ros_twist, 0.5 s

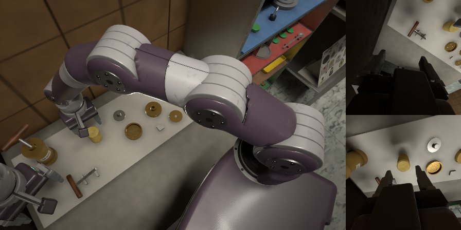R 557 -93 128, 0 0 -100, -37 -93 0, 65. L 458 132 262, 0 0 -100, 0 -100 0, 94. Base. Camera 185 44 822, 19 -42 -89, -86 -50 5

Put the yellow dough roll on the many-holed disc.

right_twist: {linear: {x: -0.003, y: -0.001, z: -0.096}, angular: {x: 0.00, y: 0.00, z: 0.00}}
right_gripper: {position: 0.065}
left_twist: {linear: {x: 0.000, y: 0.000, z: 0.000}, angular: {x: 0.00, y: 0.00, z: 0.00}}
left_gripper: {position: 0.094}
cmd_vel: {linear: {x: 0.000, y: 0.000}, angular: {z: 0.000}}
